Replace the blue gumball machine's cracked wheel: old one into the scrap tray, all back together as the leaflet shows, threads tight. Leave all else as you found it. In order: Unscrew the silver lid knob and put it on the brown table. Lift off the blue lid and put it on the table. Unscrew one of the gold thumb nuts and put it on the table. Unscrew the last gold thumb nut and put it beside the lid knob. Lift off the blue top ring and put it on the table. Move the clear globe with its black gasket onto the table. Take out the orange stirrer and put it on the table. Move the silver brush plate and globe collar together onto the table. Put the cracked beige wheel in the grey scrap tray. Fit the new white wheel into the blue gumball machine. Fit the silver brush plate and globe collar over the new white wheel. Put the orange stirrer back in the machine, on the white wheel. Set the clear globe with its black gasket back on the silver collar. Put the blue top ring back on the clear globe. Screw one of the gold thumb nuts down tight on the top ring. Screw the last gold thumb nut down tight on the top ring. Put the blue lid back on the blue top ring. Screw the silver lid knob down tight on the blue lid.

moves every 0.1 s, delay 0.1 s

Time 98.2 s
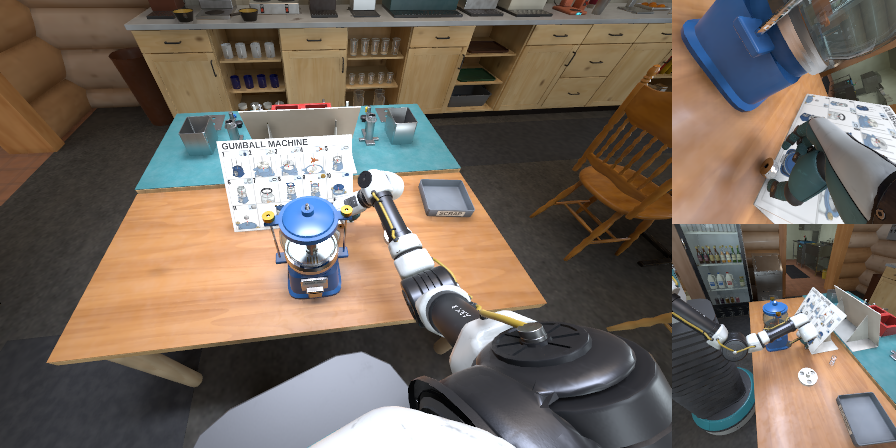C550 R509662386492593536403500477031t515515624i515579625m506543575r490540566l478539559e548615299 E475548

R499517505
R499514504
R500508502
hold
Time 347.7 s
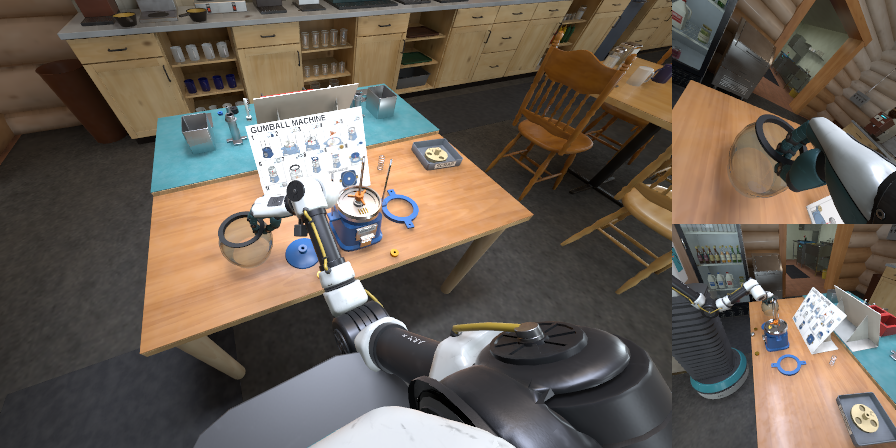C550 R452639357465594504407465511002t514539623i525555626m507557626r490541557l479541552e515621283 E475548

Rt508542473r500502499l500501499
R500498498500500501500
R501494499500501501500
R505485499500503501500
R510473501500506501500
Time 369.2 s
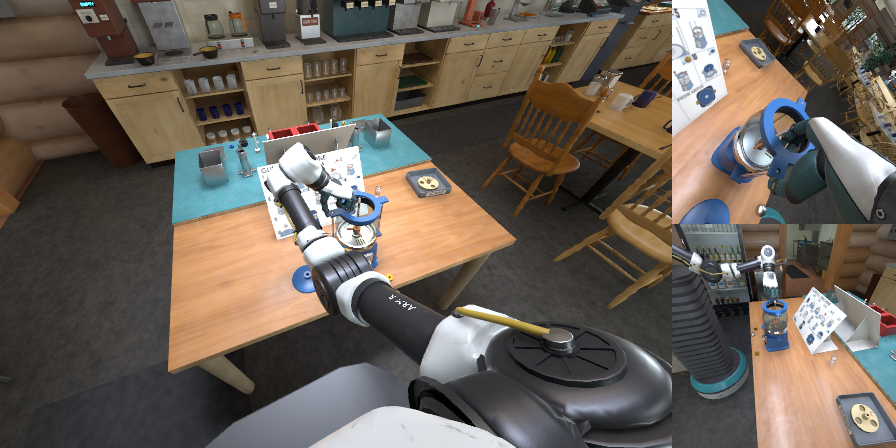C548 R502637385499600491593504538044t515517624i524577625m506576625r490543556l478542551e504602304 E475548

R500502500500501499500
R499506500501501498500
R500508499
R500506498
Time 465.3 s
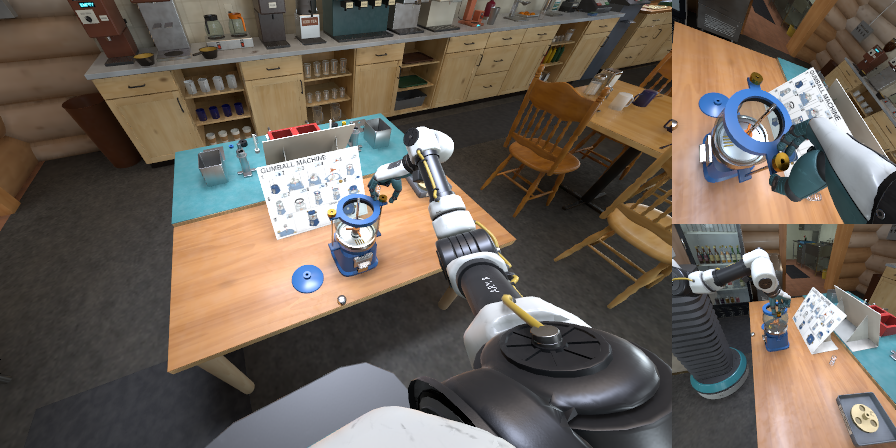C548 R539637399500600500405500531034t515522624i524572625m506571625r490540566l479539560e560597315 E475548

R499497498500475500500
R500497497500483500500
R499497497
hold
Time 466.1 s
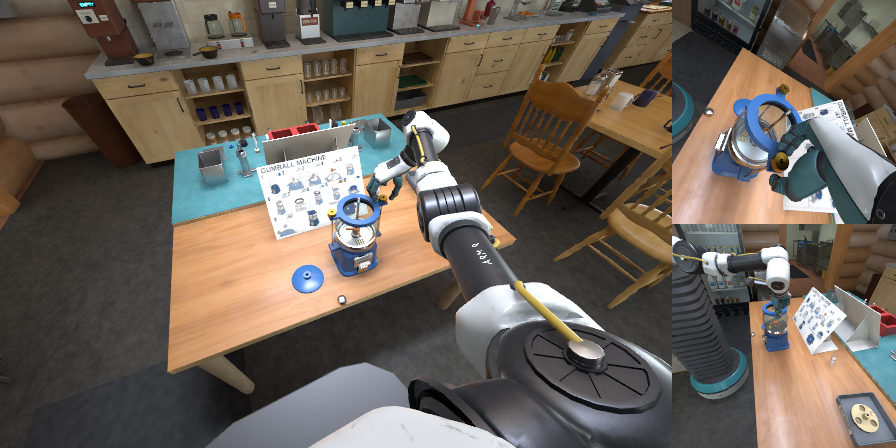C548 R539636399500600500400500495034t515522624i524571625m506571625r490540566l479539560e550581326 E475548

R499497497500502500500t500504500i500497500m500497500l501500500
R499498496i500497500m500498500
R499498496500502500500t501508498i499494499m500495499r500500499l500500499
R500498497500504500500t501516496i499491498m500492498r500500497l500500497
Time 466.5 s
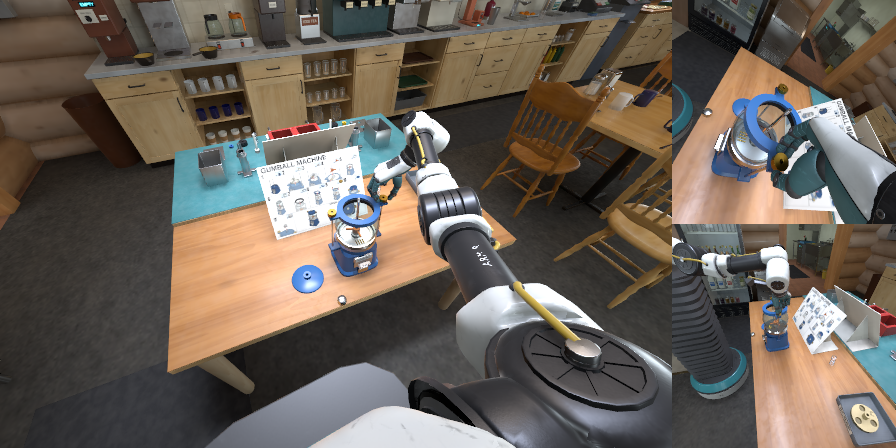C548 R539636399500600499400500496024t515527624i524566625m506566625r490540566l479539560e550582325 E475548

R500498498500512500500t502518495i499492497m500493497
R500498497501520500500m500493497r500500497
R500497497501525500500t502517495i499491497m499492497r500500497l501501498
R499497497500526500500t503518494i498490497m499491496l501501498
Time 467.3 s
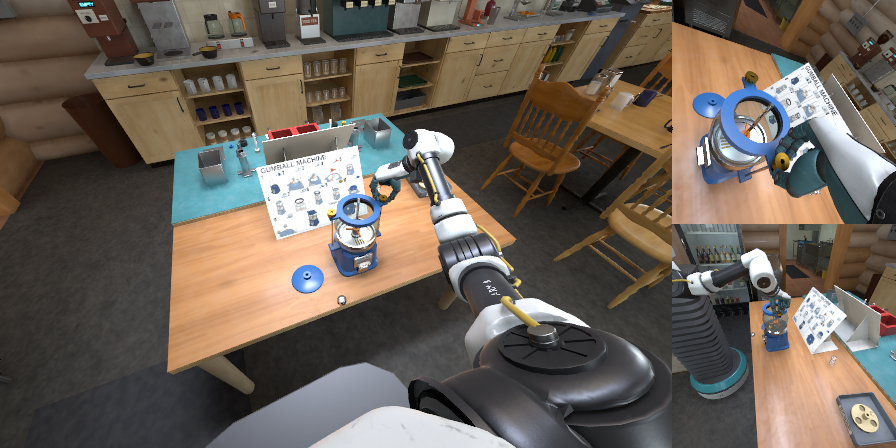C548 R539636398500600499413501549018t514531624i524564625m506564624r490540560l479540554e563601310 E475548

R499498498500553500500
R499498498500555500500
R499498498500558500500m500490496r499501499l500501499
R499498499500560499500
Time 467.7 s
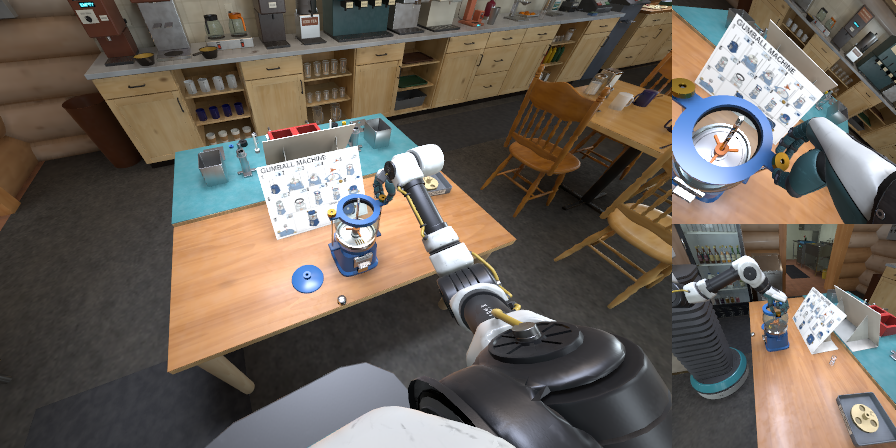C548 R538636398499600499466500594018t514531624i524564625m506564625r491541557l479540552e561612301 E475548

R499498499500562499500
R499498499499562499500i498489497r500502499l500501499
R500498499499562499500
R500498499499561499500
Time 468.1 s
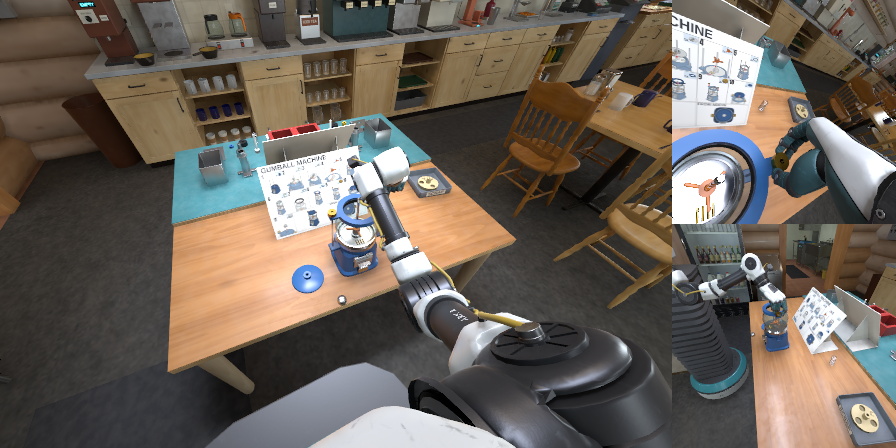C548 R539636399498600500545501589018t515531624i524564625m506563625r490542556l478541551e542615302 E475548

R500498498499561499500
R500498498499555499500
R500498498499546499500
R499498498499540499500
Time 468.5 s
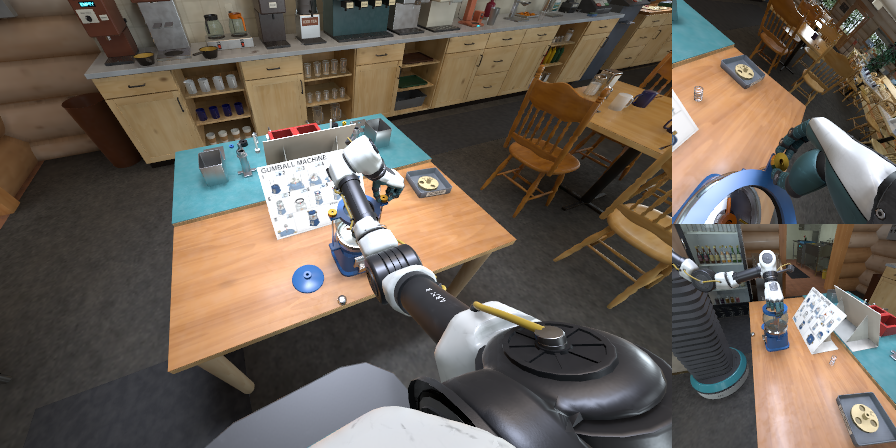C548 R539636399499600501595501531018t516530624i523563625m506562624r490543556l478542551e527604312 E475548

R500498498499534500500
R500498498500528500500
R500498498500520500500
R500498497500511500500t502519494i499491497m499493497
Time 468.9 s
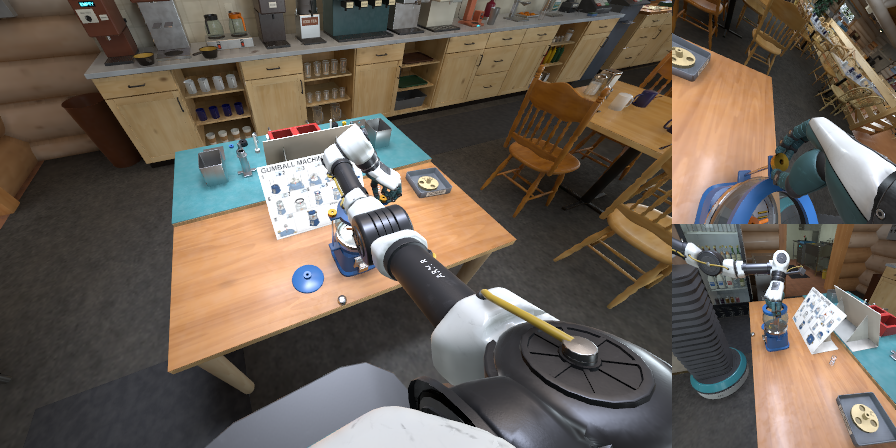C548 R539636399499600500599501484018t515529624i523563625m506562624r490543556l478542551e521587322 E475548

hold
hold
R500497497500499500500t501516496i499493498m500495498
R500498497500497500500t501506498i499497499m500498499
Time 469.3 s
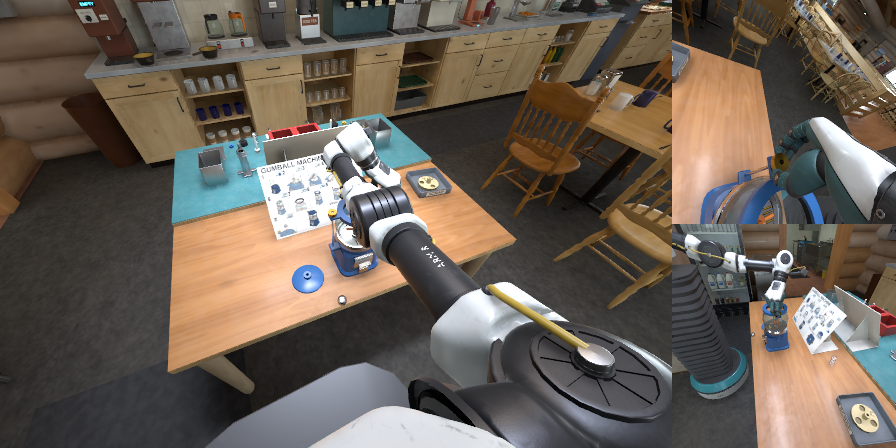C548 R539636399499600500597501474018t515530624i524563625m506562624r490543556l478542551e520581324 E475548

R500498498500489500500t500499500i500501500m500501500
R500498498500481500500t500497500i500503500m500503500
R500498497501476500500t500495500i500505500m500505500
R500498497501475500500t499494500i500507500m500508500r500499502l500499501
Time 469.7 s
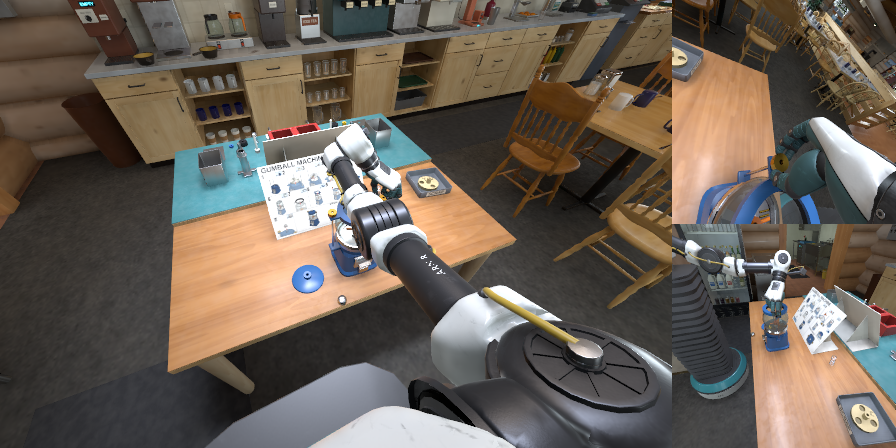C548 R539636399499600500599501487022t515527624i524565625m506563624r490543556l478542551e521589321 E475548

R500498498500473500500r500498506l501498505
R499498499500464500500t500498500m501504501r500498504l500498504
R499498499500454500500r500497504l501498506
R500498498501446500500r500498504
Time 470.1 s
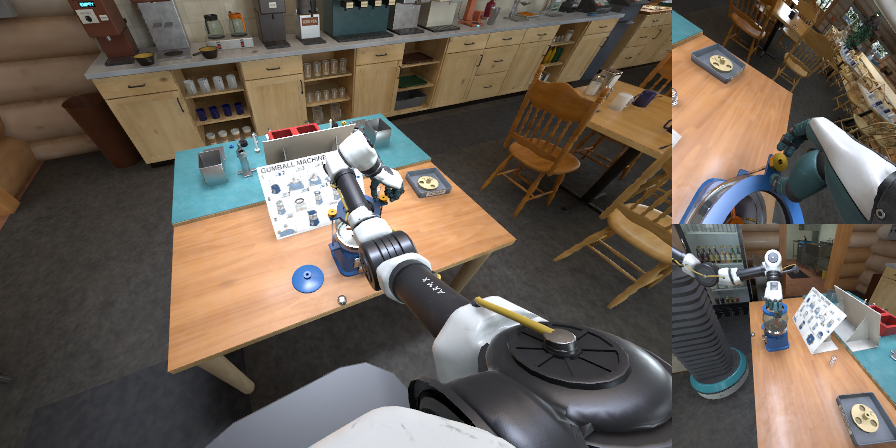C548 R539636399499600500597501525034t515522624i524571625m506571625r490541560l479540555e526602313 E475548

R500498498501441500500l501499504
R500498499501439500500
R499498499501438500500r500500502
R499498499500438500500r500501501
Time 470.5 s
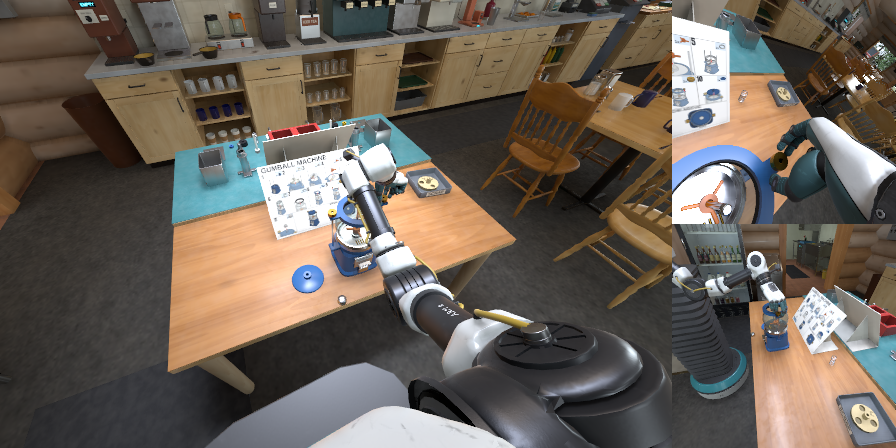C547 R539636399500600499553501585034t515522624i524572625m507571625r490539564l479539559e540615303 E475548

R499498499500439501500r500501501
R499498499500440501500r500501501
R499497499500442502500
R499498499500445502500
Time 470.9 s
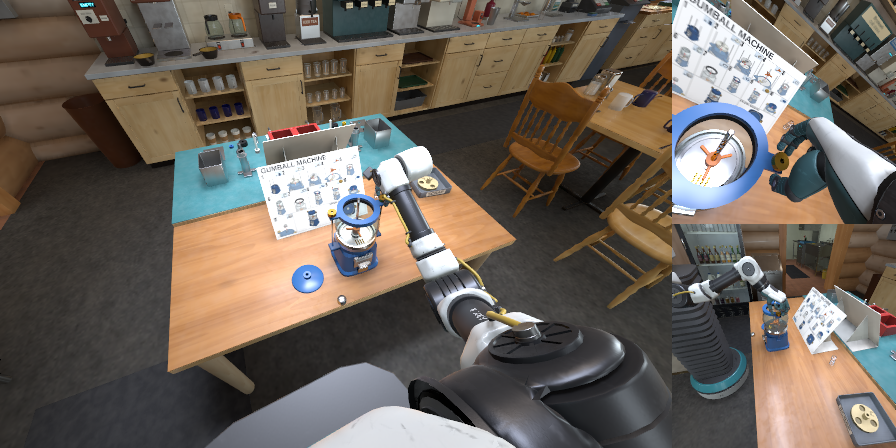C547 R539636399501600499474501596034t515522624i524572625m507571625r490540565l479539559e559613301 E475548

R500497499500447502500
R500497499500450501500
R500497500500455501500
R499498499500460501500
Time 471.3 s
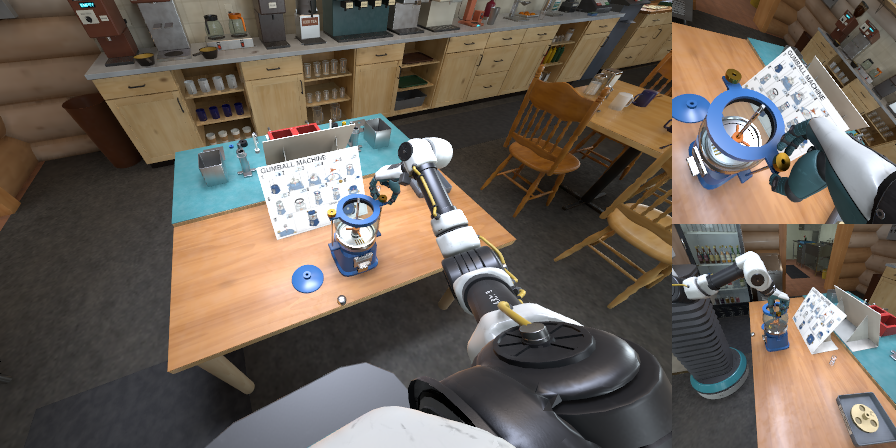C548 R539636399501600500417501555034t515522624i524572625m507571625r490540566l479539559e564603309 E475548

R499498499500463501500
R499497498500468500500
R498497498500474500500
R499497497500484500500
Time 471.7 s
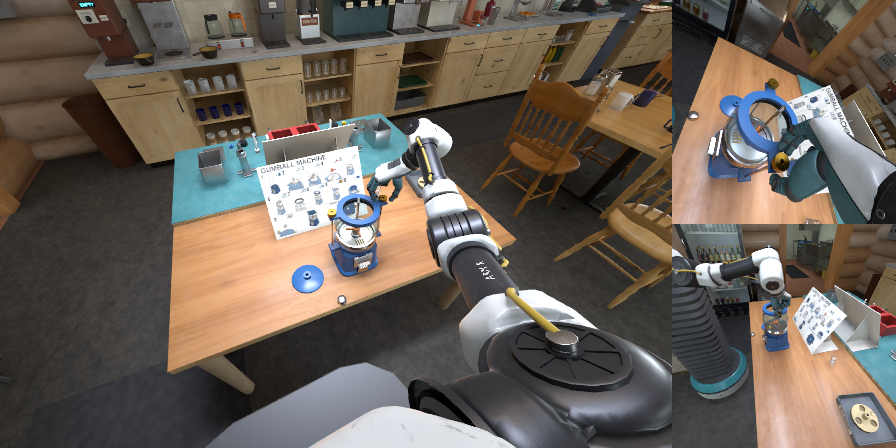C548 R539637399499600500400500508034t515522624i524572625m507571625r490540566l479539559e554589321 E475548

hold
hold
R500498496
hold
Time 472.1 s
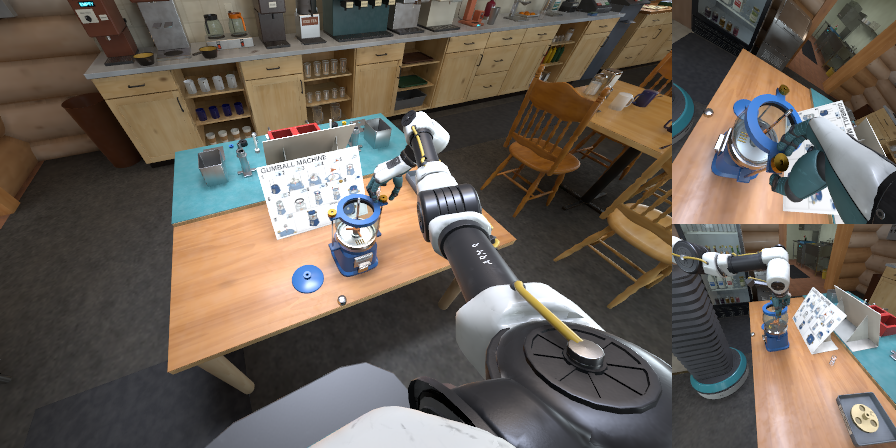C548 R539636399499600500400499494034t515522624i524572625m507571625r490540566l479539559e550581326 E475548

hold
hold
Rt500510500i500490500m500489500
R499497497500501500500t500503500i500498500m500498500
R499497497500502500500t501510498i499495499m499495498r500500498l500501498
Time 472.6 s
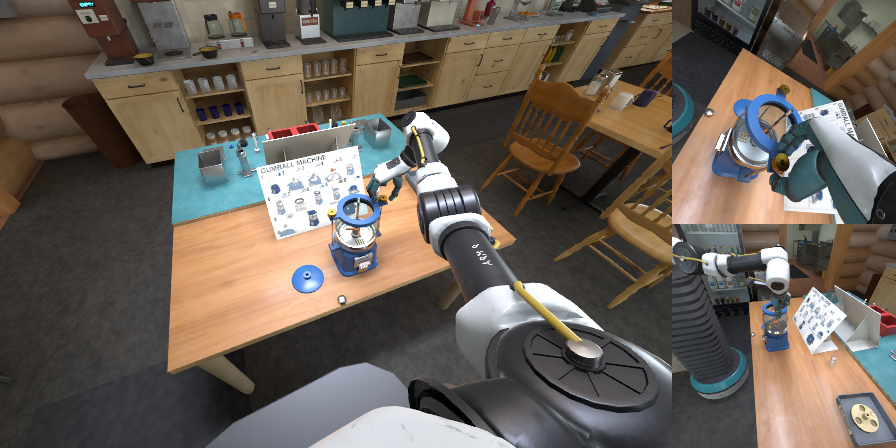C548 R539636399499600499400499494031t515524624i524570625m507570626r490540566l479539559e550581326 E475548

Rt500499500i500495500m500499499r499500500l500501500
R500498497500502500500t500498500i500496500m499500500
R499498497501504500500i500497501m500501501r500500501l500500501
R500498497501512499500t500503500i500499500m500499500
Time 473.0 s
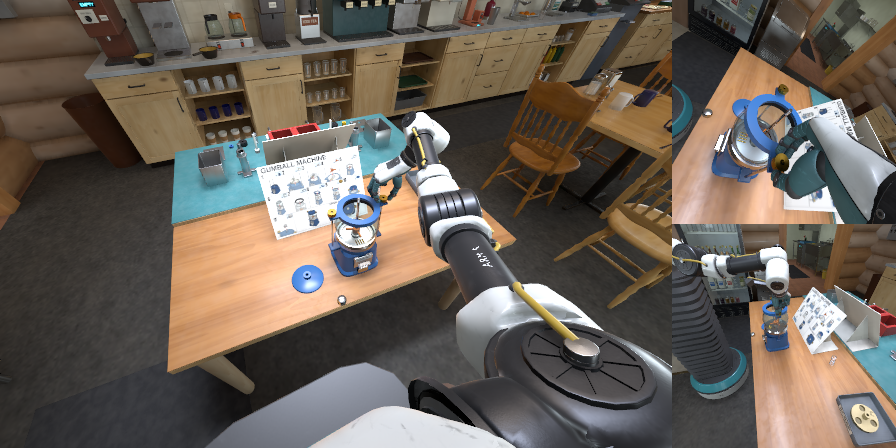C548 R539636399499600499400499496023t515527624i524564626m506566625r490540565l479540559e551583325 E475548

R501499497500520499500t501511498i499496499m500495499r500500498l500500498
R501498498500526500500t502518495i499492497m500492497r500500497
R500498498500527501500t502518494i498491496m500491496l501500497
R500498498500532500500t502518494i498489496m500490496r500500497l501501498
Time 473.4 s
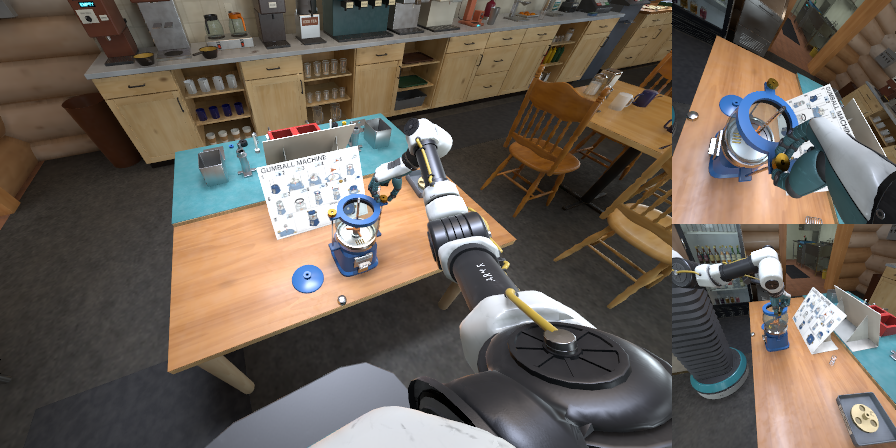C548 R539636399500600500402500519019t515530624i524563626m506565625r490540564l478540558e558594318 E475548

R499498498500540500500t502517495r500500497l501501498
R499498498500548500500t502516495l501500498
R500498498500551500500r500500497l500500498
R500498499500553500500l500500498
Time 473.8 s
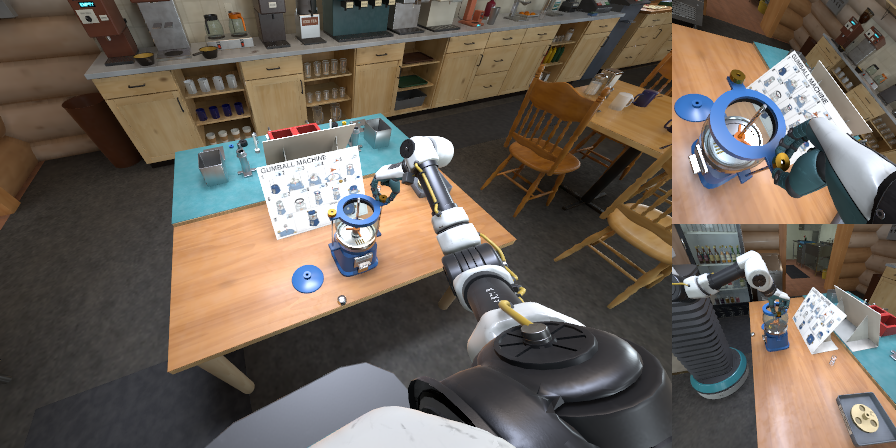C548 R539636398500600499424500564018t515531623i524563625m506565625r490540561l479540555e565604307 E475548

R500498499500556500500
R500498499500559500500r500501498l500501498
R500498499500561499500
R501498499500561499500
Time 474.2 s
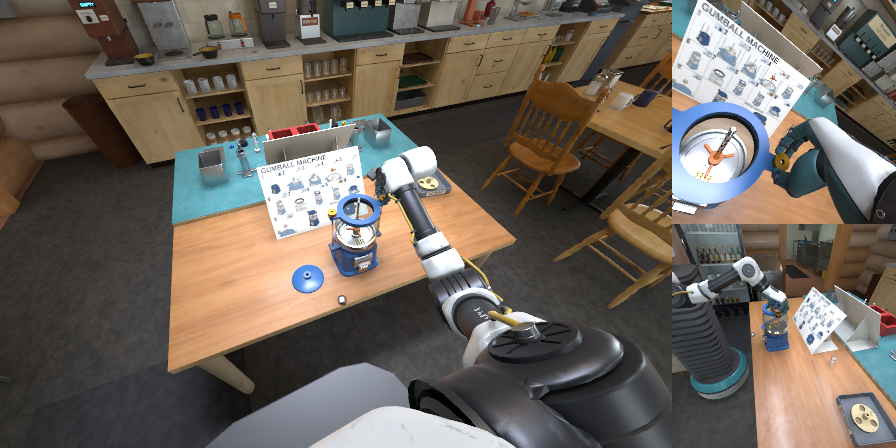C548 R538636399499600499487500599018t516531623i524563625m506565625r490540559l479541553e557614300 E475548

R501499498499561499500t500515495i498490497r500501498l500501498
R501499498499562499500t500513496i499491497m500492497
R501499498499561499500t499512497i499491498m500493498
R501498498499560499500t499514496r499502499
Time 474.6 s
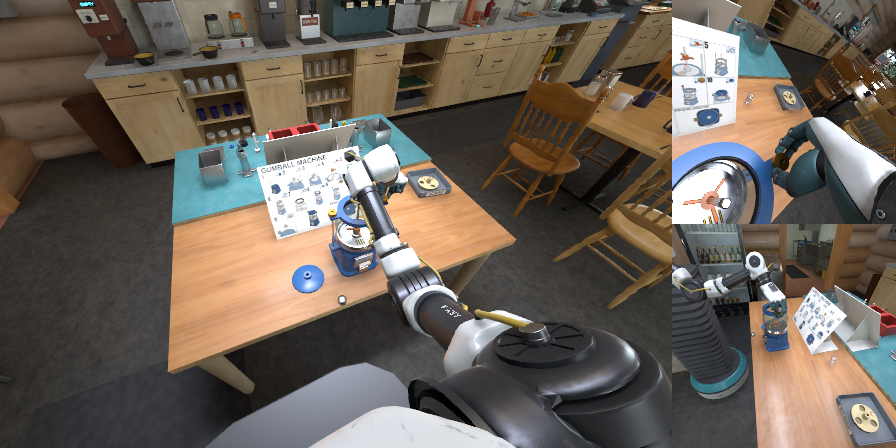C548 R539636399498600500564502577018t516531624i524563625m506564625r490542556l478542551e537613304 E475548

R501498497500553499500t500517495i498490497m499492497
R501498497500545499500t500518494m499492497
R501499497499539499500
R501499497499534500500
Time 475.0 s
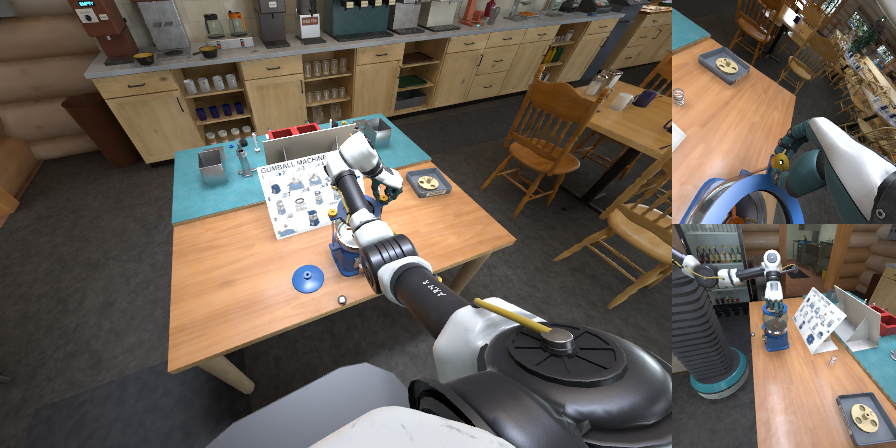C548 R539636399499600501599501516018t516530624i525562625m506563625r490543555l478542550e525600315 E475548

R501499497499529500500
R501499496500520500500
R500498496500510500500
hold
